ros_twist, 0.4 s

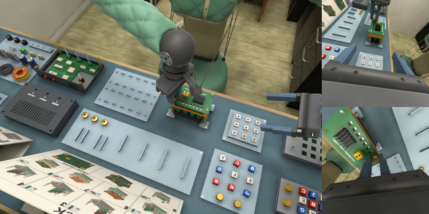R 752 101 94, 0 0 -100, 95 -32 0, 20. L 728 373 137, 0 -91 -41, -100 0 0, 96. Base. Camera 1134 222 698, -47 -21 -86, -38 93 -1

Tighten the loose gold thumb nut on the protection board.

right_twist: {linear: {x: 0.000, y: 0.000, z: 0.001}, angular: {x: 0.01, y: 0.01, z: -1.80}}
right_gripper: {position: 0.015}
left_twist: {linear: {x: 0.000, y: 0.000, z: 0.000}, angular: {x: 0.00, y: 0.00, z: 0.00}}
left_gripper: {position: 0.096}
cmd_vel: {linear: {x: 0.000, y: 0.000}, angular: {z: 0.000}}
